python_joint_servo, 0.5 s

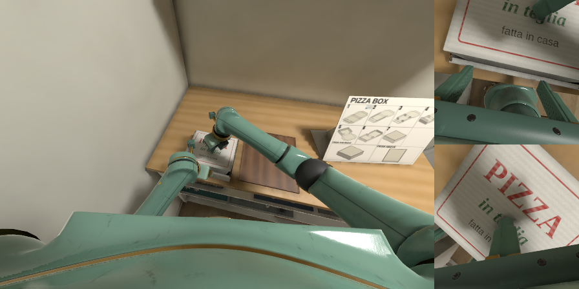R joints 44 5 -60 80 75 -100 47, 434 44 964, 5 27 -96, 66 -73 -17, 0. L joints -2 8 -34 122 33 -115 61, 332 93 955, 37 -6 -93, -20 -98 -1, 100. Torso joints 488. Base. Camera 96 4 1513, 55 3 -83, 5 -100 0
right.servo_j([0.764, 0.092, -1.046, 1.394, 1.313, -1.748, 0.825])
right.gripper.move(0.000)
left.servo_j([-0.042, 0.139, -0.598, 2.133, 0.575, -2.013, 1.058])
left.gripper.move(0.100)
torso.move(0.488)
base.move(0.000, 0.000, 0.000)

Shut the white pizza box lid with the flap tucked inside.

right.servo_j([0.759, 0.092, -1.048, 1.391, 1.304, -1.738, 0.819])
left.servo_j([-0.078, 0.141, -0.598, 2.184, 0.572, -2.043, 1.066])
